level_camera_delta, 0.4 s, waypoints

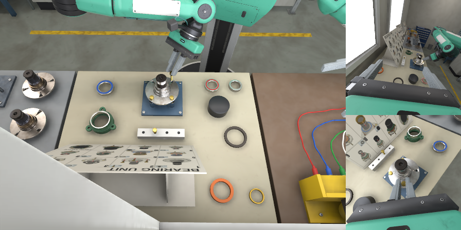R -1 594 479, -42 78 -46, -74 0 67, 13. L 373 411 280, -97 24 -7, -8 -3 100, 110. Camera 717, 0 89 46, 100 0 0

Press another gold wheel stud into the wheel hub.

R500507498500500500493 L500500500500500500500
